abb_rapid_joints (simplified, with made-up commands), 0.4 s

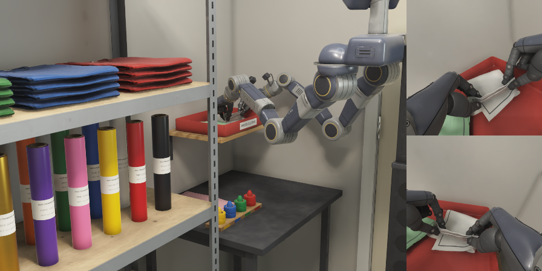R joints 12 41 -5 80 28 -68 14, 672 -177 1091, 27 50 -82, 96 -17 22, 0, tips 16 38 125, 25 49 125, 5 48 125, -10 43 57, -22 41 51. L joints -20 56 -4 58 9 -62 17, 685 -83 1084, 14 -35 -93, -96 17 -21, 0, tips 15 -39 125, 24 -51 126, 7 -51 125, -10 -42 56, -22 -42 51. Torso joints 675. Base. Camera -527 1656 1490, 59 -77 -22, -79 -61 -2
T_ROB_R: MoveAbsJ [12.1,41.3,-5.4,80.4,28.4,-67.8,13.9], v10, fine, tool0;
T_ROB_R: g_MoveTo 0.0;
T_ROB_R: Set_thumb [15.8,38.3,125.2];
T_ROB_R: Set_index [25.1,49.4,125.5];
T_ROB_R: Set_middle [5.2,48.1,125.1];
T_ROB_R: Set_ring [-10.3,42.9,56.8];
T_ROB_R: Set_little [-22.0,41.3,51.1];
T_ROB_L: MoveAbsJ [-19.6,55.7,-4.1,58.2,9.0,-61.6,17.4], v10, fine, tool0;
T_ROB_L: g_MoveTo 0.0;
T_ROB_L: Set_thumb [15.1,-38.9,125.0];
T_ROB_L: Set_index [24.3,-50.6,125.7];
T_ROB_L: Set_middle [7.1,-51.4,125.4];
T_ROB_L: Set_ring [-9.7,-42.2,56.3];
T_ROB_L: Set_little [-22.0,-41.8,51.1];
Set_torso [674.7];
Set_base [0.0,0.0,0.0];

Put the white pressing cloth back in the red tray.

T_ROB_R: MoveAbsJ [12.0,40.9,-5.2,79.6,28.8,-67.5,13.9], v20, fine, tool0;
T_ROB_R: g_MoveTo 24.3;
T_ROB_R: Set_thumb [15.0,27.1,124.4];
T_ROB_R: Set_index [23.0,67.4,125.2];
T_ROB_R: Set_middle [6.4,66.2,125.4];
T_ROB_R: Set_ring [-10.1,40.3,66.1];
T_ROB_R: Set_little [-21.4,39.6,56.8];
T_ROB_L: MoveAbsJ [-19.6,55.9,-4.1,57.6,9.1,-61.4,17.3], v10, fine, tool0;
T_ROB_L: g_MoveTo 24.0;
T_ROB_L: Set_thumb [14.9,-27.6,124.3];
T_ROB_L: Set_index [23.8,-66.6,125.1];
T_ROB_L: Set_middle [6.4,-66.0,125.7];
T_ROB_L: Set_ring [-9.7,-40.6,62.9];
T_ROB_L: Set_little [-20.8,-38.8,58.7];
Set_base [0.2,0.0,0.0];
